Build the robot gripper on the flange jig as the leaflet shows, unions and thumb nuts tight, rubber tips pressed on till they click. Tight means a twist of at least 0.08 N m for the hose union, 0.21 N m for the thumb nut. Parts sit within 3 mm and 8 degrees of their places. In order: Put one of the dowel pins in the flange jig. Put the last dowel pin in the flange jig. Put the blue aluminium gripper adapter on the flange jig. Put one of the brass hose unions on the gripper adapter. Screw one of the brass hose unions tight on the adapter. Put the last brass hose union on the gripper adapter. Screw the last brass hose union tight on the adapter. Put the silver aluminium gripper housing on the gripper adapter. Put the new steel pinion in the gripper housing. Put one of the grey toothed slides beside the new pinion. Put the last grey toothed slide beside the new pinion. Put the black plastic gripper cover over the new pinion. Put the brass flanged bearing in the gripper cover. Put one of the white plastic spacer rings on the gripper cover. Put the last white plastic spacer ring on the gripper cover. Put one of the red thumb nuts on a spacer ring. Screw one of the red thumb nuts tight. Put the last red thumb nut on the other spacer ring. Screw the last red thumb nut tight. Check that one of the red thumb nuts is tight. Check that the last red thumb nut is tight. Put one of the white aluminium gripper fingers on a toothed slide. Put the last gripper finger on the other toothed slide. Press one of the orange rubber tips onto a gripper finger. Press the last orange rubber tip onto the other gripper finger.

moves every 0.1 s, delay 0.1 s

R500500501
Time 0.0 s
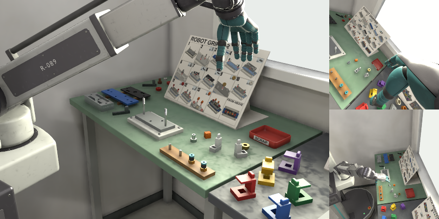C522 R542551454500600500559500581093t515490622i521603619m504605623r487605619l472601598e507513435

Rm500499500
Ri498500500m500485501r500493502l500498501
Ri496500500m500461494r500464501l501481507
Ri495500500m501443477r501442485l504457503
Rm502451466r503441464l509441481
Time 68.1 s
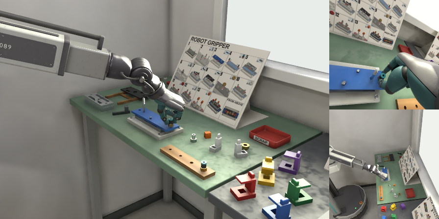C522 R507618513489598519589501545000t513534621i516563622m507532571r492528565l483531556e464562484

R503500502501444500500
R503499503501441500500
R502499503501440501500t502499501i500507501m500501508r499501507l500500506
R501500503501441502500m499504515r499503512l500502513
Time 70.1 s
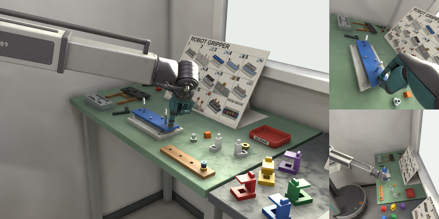C522 R508618513478597509541501591000t513536621i516560622m506534582r491531575l483531565e487563478

R497501499499556499500t505519492i503483495m501499496r500499496l501499496
R497501500499554499500t505516493i502485495m500499496r500499496l501499496
R497500501499551499500t505515494i501487496m500499496r500499496l501500496
R497500502499547499500t505514495i501489497m500499496r500499496l500500497
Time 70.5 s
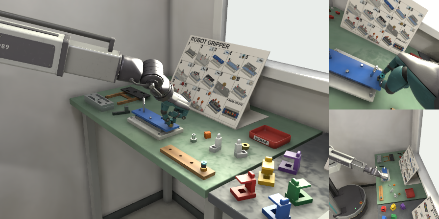C522 R508617512492597521596502527000t513536621i516559622m507532576r491529570l484531559e464562484

R497500502500544499500t505513495i501490497m500499496r500499496l500500498
R497500503500542499500t505511496i501492498m500500496r500500496l500500498
R497500504499542499500m500500497r500500496
R498500504498542499500m500500497r500500496
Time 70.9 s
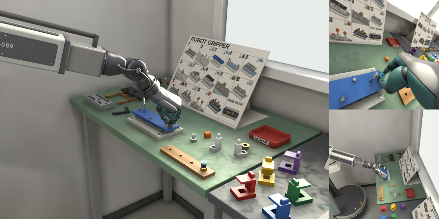C522 R507617512505597522596502472000t513537621i516561622m507532572r492529566l484531557e454562497

R500500503499529499500t506512495i502489497m500501498
R501500503499513499500t506513495i502488497
Rt507518494i503484495
R501500502t507519493i503482494
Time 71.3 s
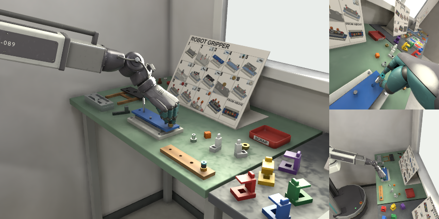C522 R507617513511597519585500448000t513537621i516560622m507533570r492528565l483531556e454562505

Rt506516495i502485496
R502500502500497500500t502506498i500494499r500500499
R502500502500493500500t500499500i499500500r500500501l500500501
R502501502500481500500t500499499i500501500r499500500l499500500
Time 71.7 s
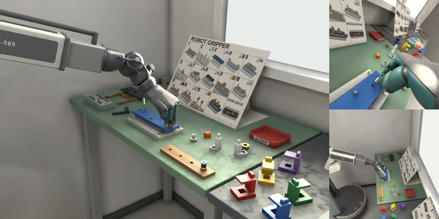C522 R507617513510597520588500452000t513536621i516561622m507533570r492528565l483531556e454562503

R502501501500467501500t500499499r500500499l500500499
R502501500500460501500t501499499i501500500r500500499l501500500
R503500499500459500500t500498500i500501500l501500500
R503499499501459499500t501497500i500503500
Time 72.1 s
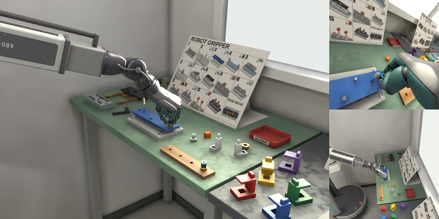C522 R507618513498598521600501504000t513534621i516563622m507533570r492528565l483531556e458562491

R503499500501458500500t500498500
R503500501501451500500t501498500m500500503r500500503l500499504
R503500503501444500500t501498501m500499508r500501506l499500509
R504499503501441501500t501498501i499500500m500501506l499500507
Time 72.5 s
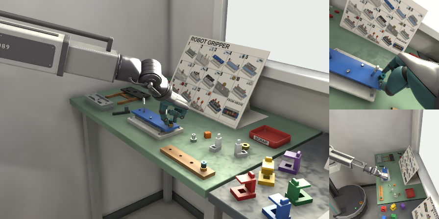C522 R507618513485598515574501568003t514532621i516566623m507533574r492528569l483530559e473563480

R503499503501441501500t501498501m500503510r500501503l499502509
R502500503501440501500r500501503
R501500503501445502500m499502507r500501503l500501505
R501499502500467502500m499501504r500501503l500501504
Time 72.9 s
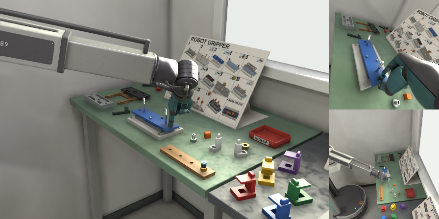C522 R508617513479598498492500600006t515530622i515566623m506535585r492530575l482531568e499564482

R501499501500489502500r500501503
hold
hold
Rt500502500i500498500
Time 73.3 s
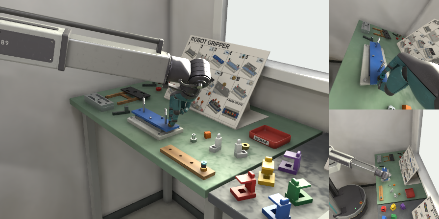C522 R508617513477597497488500599006t515530622i515566623m506536586r492531578l481532570e502564484

Rt500505500i501495499
hold
R500500500500502500500t500504500i500498500
R500500500500508500500t500501500i499504501
R500501500500517500500t501508497i500496499m500500498r500500498l501500499
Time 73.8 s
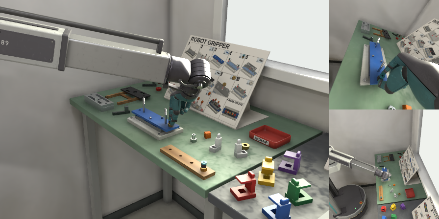C522 R508617513477597498491500600000t515534622i516563622m506536586r492531578l481532570e501564483

R499501499499534500500t502517493i502485496m501498496r500499496l502499496
R498500499499548500500t503521491i503480494m501498496r500499496
R497500499500555499500i503481494m500498496r500499496l502499496
R497500500500556499500m500498496r500499496l502500496
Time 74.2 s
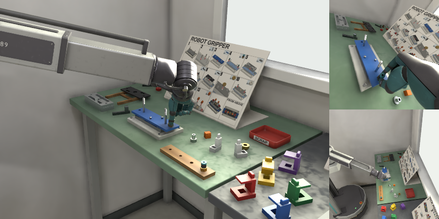C522 R508618513479597509544501590000t513537621i516560622m507534583r492530574l483531566e483563478

R497500500500554499500m500499496r500499496l501500496
R497501501499552499500t507519492m500499496r500499496l501499496
R497501501499548499500m500499496r500499496l500499496
R497500502499544499500m500499496r500499496
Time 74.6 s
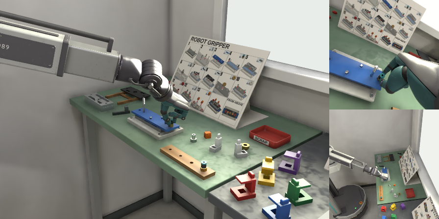C522 R507618512493597522597502524000t513538621i516560622m506533578r492529569l484530560e462562486

R497501504499541499500m500499496r500499496
R498501504499542499500m500499496r500500496l501501499
R499501504499542499500
R500500504499535499500t508518492m500500497l500501499
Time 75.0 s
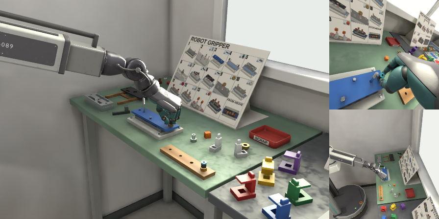C522 R507618512505597522596502471000t512538621i516560622m507532573r492528566l483530558e454562500

R501500504499519499500
Rt508519492m500501498r499500497
hold
hold
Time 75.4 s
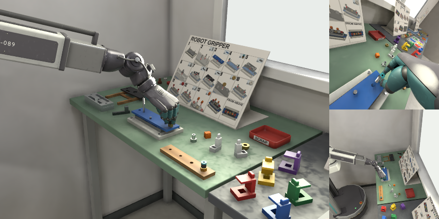C522 R507618513511597519586501448000t512538621i516560622m507533571r492529564l483531557e454562505

R502501503500497500500t505511496i501490497r500500499
R502501502500491500500t500501500i500499500r500500501
R502501502500478500500t500499500i500501500
R503501502500465501500
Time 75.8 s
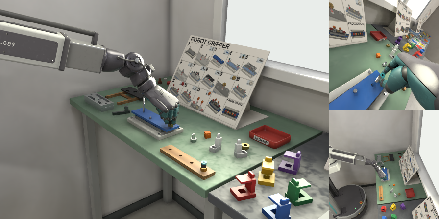C522 R507618513509597520590501457000t511537621i516562622m507533570r492528565l483531557e454562501

R503500500500459500500t501499500i500499500
R503500499501459500500t501499500i500499500r500500499
R503500499501459500500t501498500i500501500
R503500500501457500500t500498499
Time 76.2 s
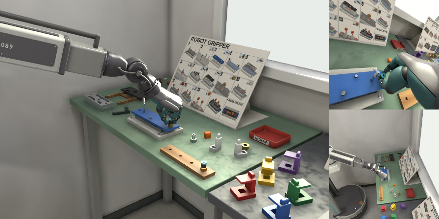C522 R507618513496598521599501514000t512535621i516563622m507533570r492528565l483531557e461562487

R504500501501450500500i500502500
R504500502501444500500i500501500
R504500503501440500500m500500501r500500501
R502499503501441501500t501497501m500500506r500500504l499501504
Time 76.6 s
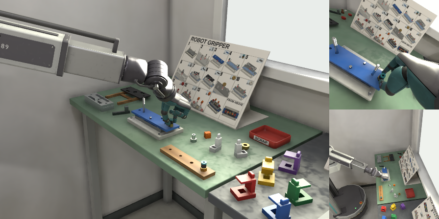C522 R508618513483598512562501578000t512533620i516565623m507533570r492528565l483531557e481563479

R501499503501441502500t502497501m500500509r499502509l500500506
R501499503501449502500t502497501m500502508l500500510
R501499502500471502500m500501504r499502507l500501507
Rt501499501m500501503r500501503
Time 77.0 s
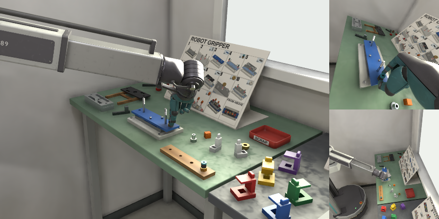C522 R508618513478598497489500599004t514530621i516565622m507534580r491530575l482531566e502564483

R500499500500498501500m500501503r500501503l500501502
Rm500501503l500501502
R500500501m500501503l500500504
Rm500502504l500500503
